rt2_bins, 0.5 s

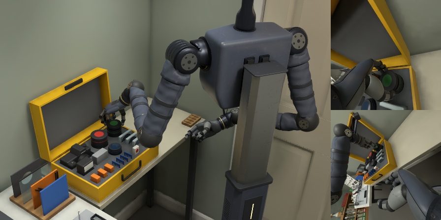R 174 112 159, -51 85 -9, 78 42 -47, 35, tips 15 12 124, 15 81 125, 7 44 74, -10 41 66, -21 39 59. L 428 391 135, 0 0 -100, -46 -89 0, 61, tips 15 -10 125, 24 -85 125, 6 -86 125, -10 -43 56, -22 -42 51. Base. Camera -1263 836 1290, 78 -32 -53, -37 -93 3

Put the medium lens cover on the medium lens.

0 128 128 128 128 128 128 161 128 128 128 128 128 128 128 128 128 128 128 128 128 128 128 129 128 122 130 133 129 132 128 128 128 128 128 128 128 128 128 128 128 128 128 128 128 128 128 128
